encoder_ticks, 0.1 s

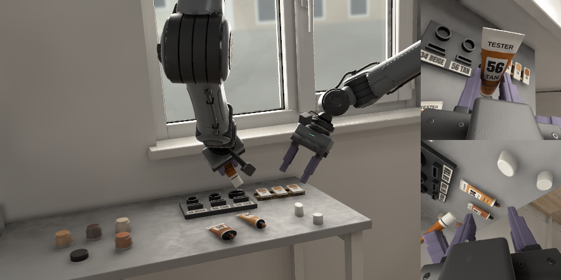R joints -37 15 -21 106 -26 -36 115, 178 -51 884, 23 51 -83, -88 -26 -40, 52. L joints -24 27 -35 100 -2 -11 39, 302 72 910, 60 -53 -60, -32 -85 43, 31. Torso joints 666. Base. Camera -583 739 1211, 80 -56 -20, -59 -81 -8
1632,2224,1810,3249,1753,1637,3353,52,1772,2356,1648,3188,2023,1918,2487,31,666,0,0,2048

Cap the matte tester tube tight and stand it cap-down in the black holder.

1710,2243,1692,3241,1896,1432,3194,52,1830,2334,1612,3149,2057,1848,2373,0,666,0,0,2048
